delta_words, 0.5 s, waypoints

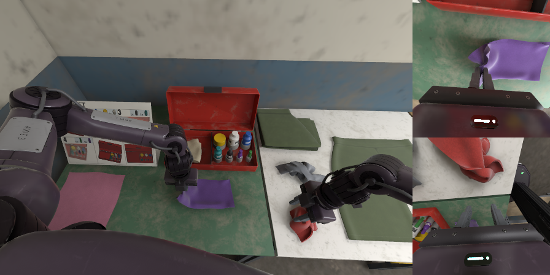R 300 630 181, -26 97 1, -3 0 -100, 44. L -88 681 284, -1 100 0, 100 1 -4, 7. Base. Head 17 52. Camera 757, 0 79 62, 100 0 0

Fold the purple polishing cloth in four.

R right 0 tipaway 0 L right 31 up 23 away 1 tipaway 0 close 2 B500500500 E500500
